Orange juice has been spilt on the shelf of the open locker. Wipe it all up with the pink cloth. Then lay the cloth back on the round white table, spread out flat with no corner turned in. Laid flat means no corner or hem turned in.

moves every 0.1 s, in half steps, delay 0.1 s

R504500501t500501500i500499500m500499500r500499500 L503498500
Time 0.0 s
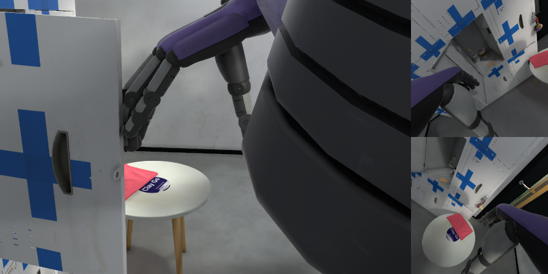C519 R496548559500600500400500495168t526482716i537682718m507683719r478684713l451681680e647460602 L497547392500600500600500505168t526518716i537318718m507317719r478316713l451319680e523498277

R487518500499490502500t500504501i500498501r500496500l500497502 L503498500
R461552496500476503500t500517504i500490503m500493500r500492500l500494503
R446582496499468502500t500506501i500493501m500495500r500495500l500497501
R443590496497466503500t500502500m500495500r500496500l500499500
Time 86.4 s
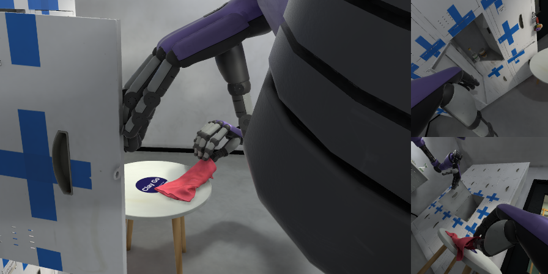C519 R507633570440553440462415463000t526571716i536596720m507593718r478590713l451594691e627530612 L497547392500600500600500505168t526518716i537318718m507317719r478316713l451319680e523498277

hold
hold
hold
hold
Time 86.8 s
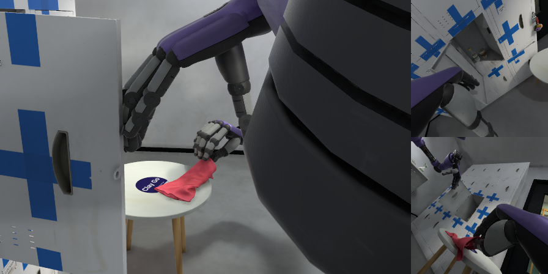C519 R507633570440553440462415463000t526571716i536596720m507593718r478590713l451594691e627530612 L497547392500600500600500505168t526518716i537318718m507317719r478316713l451319680e523498277

hold
hold
hold
hold
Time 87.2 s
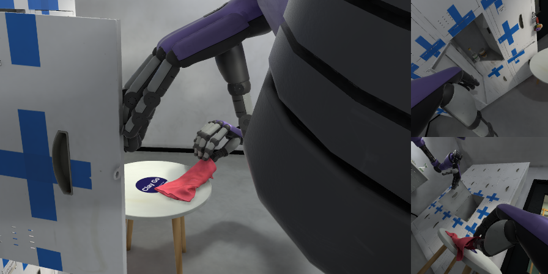C519 R507633570440553440462415463000t526571716i536596720m507593718r478590713l451594691e627530612 L497547392500600500600500505168t526518716i537318718m507317719r478316713l451319680e523498277

hold
hold
hold
hold
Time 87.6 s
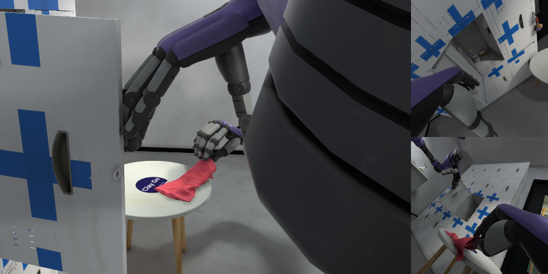C519 R507633570440553440462415463000t526571716i536596720m507593718r478590713l451594691e627530612 L497547392500600500600500505168t526518716i537318718m507317719r478316713l451319680e523498277

hold
hold
hold
R498476493501498498500
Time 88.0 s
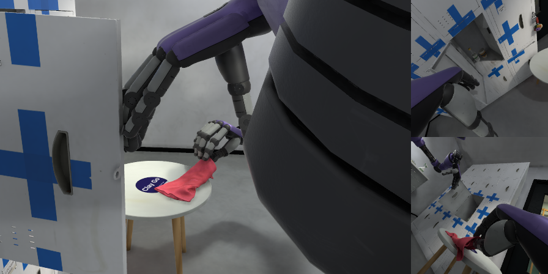C519 R507633570440553440462415463000t526571716i536596720m507593718r478590713l451594691e627530612 L497547392500600500600500505168t526518716i537318718m507317719r478316713l451319680e523498277

R493454486503498497500
R491442482505498497500
R494446482507496495500
R494448482504494495500
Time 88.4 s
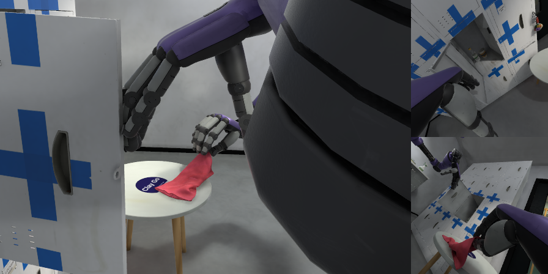C519 R505624567441556442460417460000t526571716i536596720m507593718r478590713l451594691e619513613 L497547392500600500600500505168t526518716i537318718m507317719r478316713l451319680e523498277

R493446481504494495500
R493444481
R491444479503496497500
R491448479503494497500
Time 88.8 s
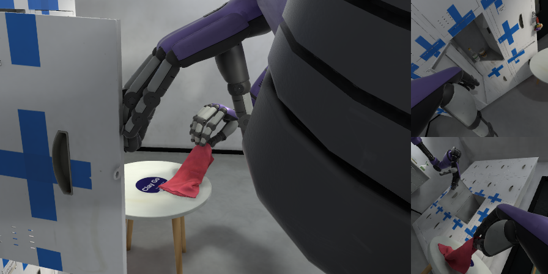C519 R503613564444560443458420457000t526571716i536596720m507593718r478590713l451594691e612496611 L497547392500600500600500505168t526518716i537318718m507317719r478316713l451319680e523498277

R493450481503494497500
R496468489
hold
hold
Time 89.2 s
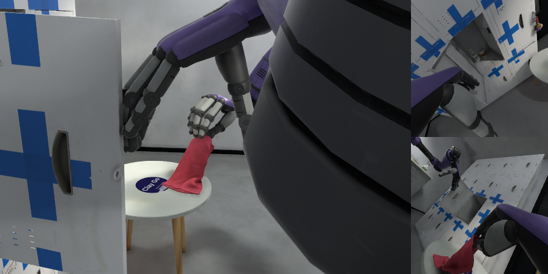C519 R502606561447563443457422454000t526571716i536596720m507593718r478590713l451594691e609487609 L497547392500600500600500505168t526518716i537318718m507317719r478316713l451319680e523498277

hold
hold
hold
hold
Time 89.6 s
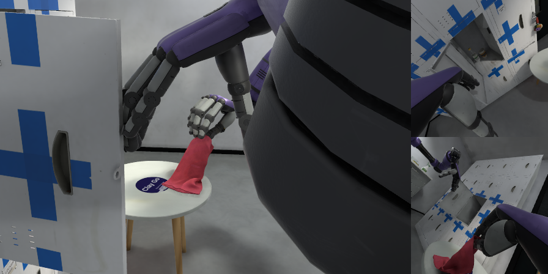C519 R502606561446562442458421455000t526571716i536596720m507593718r478590713l451594691e609488609 L497547392500600500600500505168t526518716i537318718m507317719r478316713l451319680e523498277

hold
hold
hold
hold
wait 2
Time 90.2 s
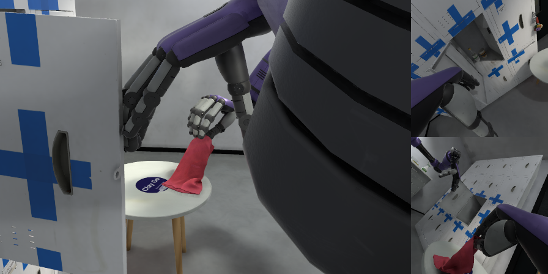C519 R502606561446562442458421455000t526571716i536596720m507593718r478590713l451594691e610488609 L497547392500600500600500505168t526518716i537318718m507317719r478316713l451319680e523498277

hold
hold
hold
hold
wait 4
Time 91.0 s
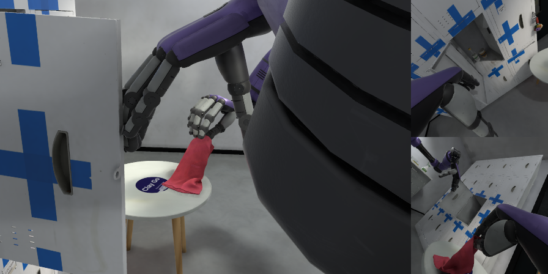C519 R502606561446562442458421455000t526571716i536596720m507593718r478590713l451594691e610488609 L497547392500600500600500505168t526518716i537318718m507317719r478316713l451319680e523498277

hold
hold
hold
hold
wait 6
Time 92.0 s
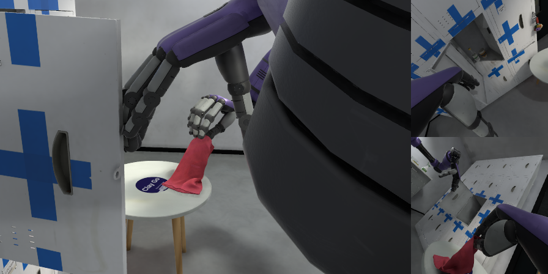C519 R502606561446562442458421455000t526571716i536596720m507593718r478590713l451594691e610488609 L497547392500600500600500505168t526518716i537318718m507317719r478316713l451319680e523498277

hold
hold
hold
hold
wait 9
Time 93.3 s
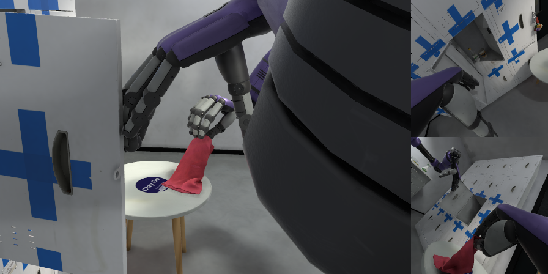C519 R502606561446562442458421455000t526571716i536596720m507593718r478590713l451594691e610488609 L497547392500600500600500505168t526518716i537318718m507317719r478316713l451319680e523498277

hold
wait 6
R489490501502488504500
R475482502504476508500
R472478505505472510500
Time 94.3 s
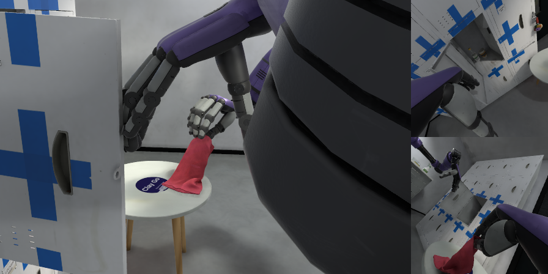C519 R500605561449561440463421452000t526571716i536596720m507593718r478590713l451594691e610493610 L497547392500600500600500505168t526518716i537318718m507317719r478316713l451319680e523498276

R480476504505476510500e541604516
R486476504504482508500e555620513
R486482507502488507500e553626508
R489486509502492507500
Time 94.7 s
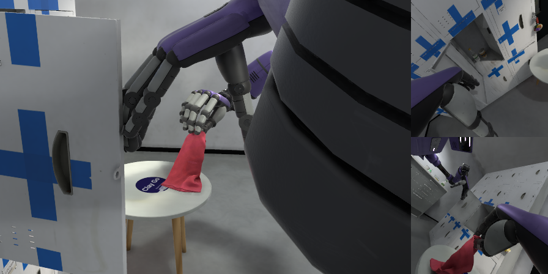C519 R496601561458561432477421443000t526571716i536596720m507592717r478590713l451594691e618512613 L497547392500600500600500505168t526518716i537318718m507317719r478316713l451319680e523498276

R489488509501492508500e542644491
R489492504500494506500e530640486
R494498500
hold
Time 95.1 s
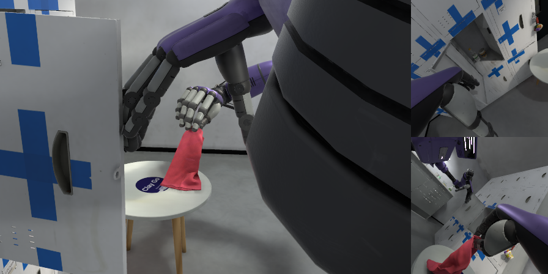C519 R493600563462561431484422440000t527571716i536596720m507592717r478590713l451594691e623531612 L497547392500600500600500505168t526518716i537318718m507317719r478316713l451319680e523498276

hold
hold
R506498500
hold
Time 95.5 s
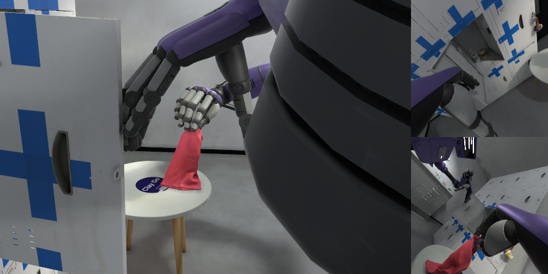C519 R492600563461560431484421441000t527571716i536596720m507592717r478590713l451594691e623531612 L497547392500600500600500505168t526518716i537318718m507317719r478316713l451319680e523498277

hold
hold
hold
hold
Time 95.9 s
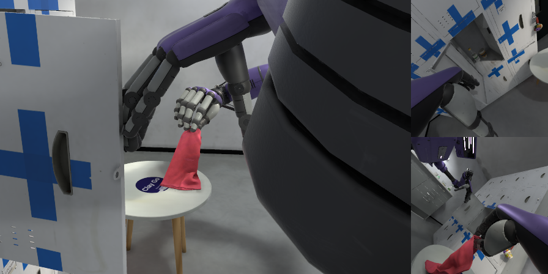C519 R492600562461560431484421441000t527571716i536596720m507592717r478590713l451594691e623531612 L497547392500600500600500505168t526518716i537318718m507317719r478316713l451319680e523498277

hold
hold
hold
hold
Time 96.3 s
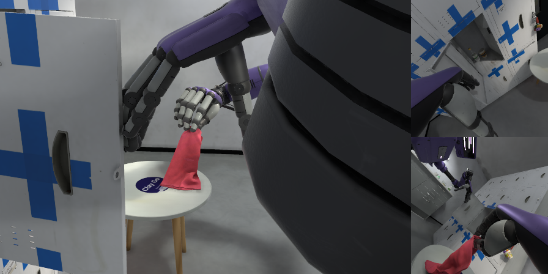C519 R492600562461560431484421441000t527571716i536596720m507592717r478590713l451594691e623531612 L497547392500600500600500505168t526518716i537318718m507317719r478316713l451319680e523498277

hold
hold
hold
hold
